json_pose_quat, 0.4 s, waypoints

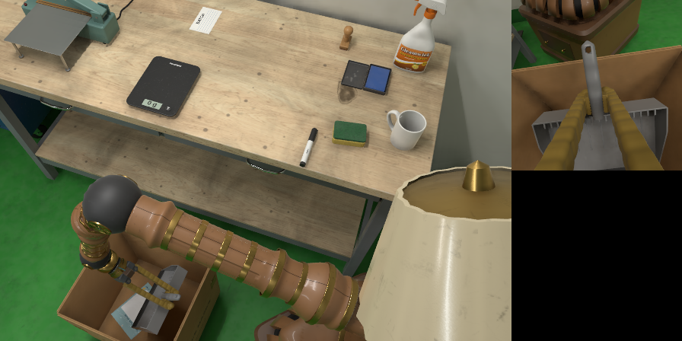R 489 475 396, -53 -49 -69, -68 73 -1, 17. Camera -21 390 1979, 47 -23 -86, -43 -90 0
{"arm": {"position": [0.489, 0.475, 0.396], "rotation": [0.366, 0.333, -0.857, 0.146], "gripper": 0.017}}

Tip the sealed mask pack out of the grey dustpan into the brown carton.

{"arm": {"position": [0.488, 0.475, 0.434], "rotation": [0.320, 0.340, -0.876, 0.118], "gripper": 0.000}}
